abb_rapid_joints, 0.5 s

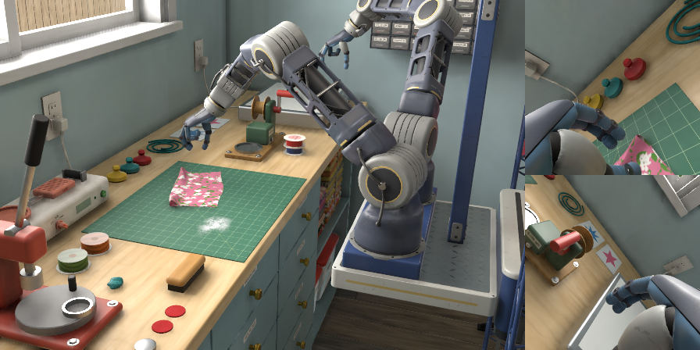R joints -78 -43 -118 73 -9 60 -53, 503 -621 1127, 0 -1 -100, 100 1 0, 60, tips 13 3 104, 20 76 105, 6 75 106, -8 34 55. L joints -11 47 35 83 -73 54 94, 775 -141 969, 0 0 -100, -96 -30 0, 26, tips 13 -20 104, 20 -58 105, 5 -59 105, -8 -34 55. Torso joints 524. Camera 73 1347 1533, 30 -88 -37, -94 -33 1
T_ROB_R: MoveAbsJ [-78.2,-43.1,-117.6,73.0,-8.9,59.6,-53.2], vmax, fine, tool0;
T_ROB_R: g_MoveTo 60.2;
T_ROB_R: Set_thumb [12.5,2.6,104.5];
T_ROB_R: Set_index [19.8,75.6,105.3];
T_ROB_R: Set_middle [5.6,75.3,105.5];
T_ROB_R: Set_ring [-8.4,34.0,55.5];
T_ROB_L: MoveAbsJ [-10.9,46.6,35.0,82.6,-73.1,54.2,94.2], vmax, fine, tool0;
T_ROB_L: g_MoveTo 25.7;
T_ROB_L: Set_thumb [13.1,-20.3,104.4];
T_ROB_L: Set_index [19.7,-58.1,104.9];
T_ROB_L: Set_middle [5.1,-59.2,104.7];
T_ROB_L: Set_ring [-8.1,-34.0,54.7];
Set_torso [523.7];

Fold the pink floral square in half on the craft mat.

T_ROB_R: g_MoveTo 60.1;
T_ROB_R: Set_thumb [12.6,1.8,104.2];
T_ROB_R: Set_index [19.7,75.7,105.5];
T_ROB_R: Set_middle [5.7,75.5,105.5];
T_ROB_R: Set_ring [-8.4,33.7,55.7];
T_ROB_L: MoveAbsJ [-10.3,52.9,31.8,76.8,-74.6,52.4,94.4], vmax, fine, tool0;
T_ROB_L: g_MoveTo 30.1;
T_ROB_L: Set_thumb [12.7,-18.2,104.7];
T_ROB_L: Set_index [19.6,-60.8,105.3];
T_ROB_L: Set_middle [5.1,-60.6,105.1];
T_ROB_L: Set_ring [-8.1,-33.5,55.3];
